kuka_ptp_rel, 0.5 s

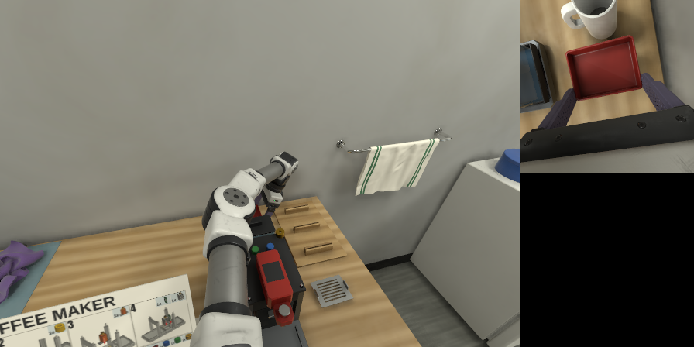R joints 1 92 113 46 89 93 43, 873 -164 65, -1 42 -91, 100 2 0, 99. Torso joints 670. Base. Camera 256 -20 680, 80 -19 -57, -23 -97 0

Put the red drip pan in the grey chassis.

PTP_REL {A1 -1.41, A2 6.63, A3 -2.54, A4 2.56, A5 -2.39, A6 5.46, A7 1.05}
GRIP(89.5)
